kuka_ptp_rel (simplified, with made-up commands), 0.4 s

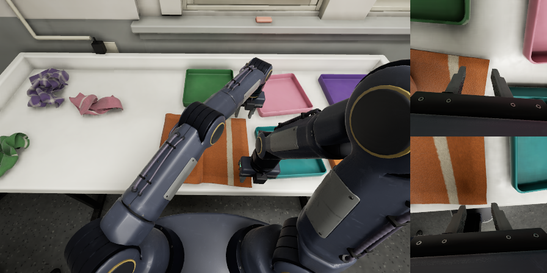R joints -56 27 -50 138 8 26 4, 288 -153 55, 0 6 -100, -4 -100 -6, 45. L joints -38 89 -15 19 -4 86 34, 578 -162 49, 0 7 -100, -4 -100 -7, 46. Torso joints 529. Base. Head 0 56. Camera 44 -1 681, 56 0 -83, 0 -100 0

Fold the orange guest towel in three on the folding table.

R: PTP_REL {A1 7.57, A2 4.60, A3 7.16, A4 0.59, A5 3.97, A6 -6.33, A7 -3.37}
L: PTP_REL {A1 0.16, A2 1.46, A3 -0.13, A4 0.74, A5 -0.12, A6 -2.45, A7 0.88}
